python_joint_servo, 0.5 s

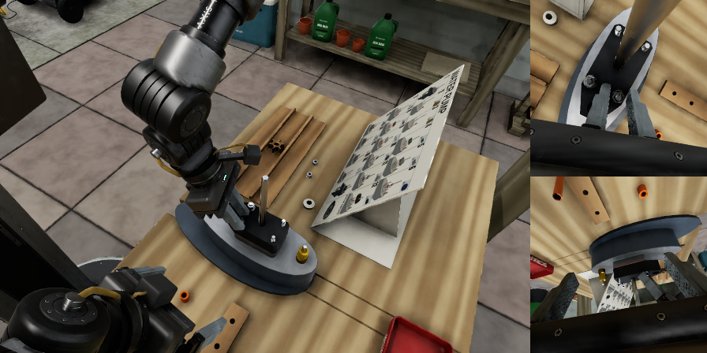R joints 60 22 -59 116 -81 -24 94, 466 -7 992, 17 56 -81, -96 29 0, 110. L joints 100 15 -126 127 -69 -35 28, 472 174 944, 43 5 -90, 12 -99 0, 22. Torso joints 802. Base. Camera 602 -128 1468, -18 61 -77, 94 34 5
right.servo_j([1.045, 0.380, -1.029, 2.031, -1.417, -0.426, 1.649])
right.gripper.move(0.110)
left.servo_j([1.750, 0.259, -2.198, 2.224, -1.202, -0.605, 0.484])
left.gripper.move(0.022)
torso.move(0.802)
base.move(0.000, 0.000, 0.000)

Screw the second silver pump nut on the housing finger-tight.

right.servo_j([1.037, 0.382, -1.030, 2.028, -1.410, -0.432, 1.638])
left.servo_j([1.784, 0.090, -2.255, 2.129, -1.263, -0.417, 0.980])
torso.move(0.806)
